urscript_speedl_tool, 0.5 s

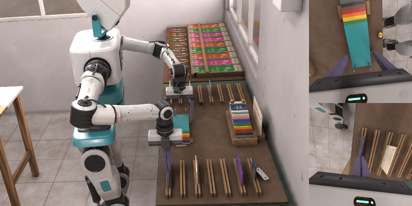R -15 954 1281, 0 100 0, 100 0 -4, 2. L 61 991 1736, 0 100 0, -100 0 4, 100. Base. Camera 1039, -3 46 89, 100 7 0

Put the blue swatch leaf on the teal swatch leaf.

speedl(in_tool([0.009, 0.003, -0.149, 0.03, 0.00, 0.02]), a=5) # right
rq_move(255) # right
speedl(in_tool([0.004, -0.007, -0.128, 0.14, 0.06, 0.12]), a=5) # left
rq_move(55) # left
set_base([0.000, 0.000, 0.000])
